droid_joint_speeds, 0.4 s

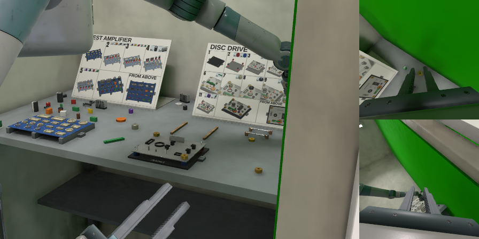R joints -39 37 -36 99 23 74 -148, 221 -216 169, 81 36 46, 59 -43 -69, 30. L joints 71 23 -106 44 76 -34 -147, 871 286 70, 50 -2 -87, -4 -100 -1, 29. Torso joints 929. Base. Camera 23 -802 512, 32 89 -31, 94 -33 1

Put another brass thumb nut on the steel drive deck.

[0.00, 0.00, 0.00, 0.00, 0.00, 0.00, 0.00, 0.76, -0.12, -0.10, 0.06, -0.24, 0.09, 0.07, -0.18, 0.77, 0.000, 0.000, 0.000, 0.000]
